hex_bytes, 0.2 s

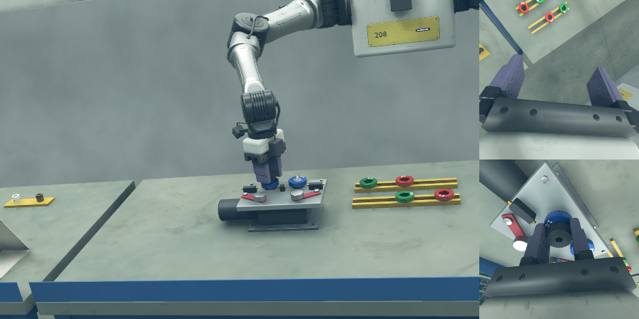R -25 599 1452, 0 100 0, 67 0 74, 33. L 496 234 1540, -50 86 -9, -56 -25 79, 94. Camera 710, -6 35 93, 99 16 0

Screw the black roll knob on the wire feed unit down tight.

8007FF8007EA7FDCDB8C0800800800800800800000
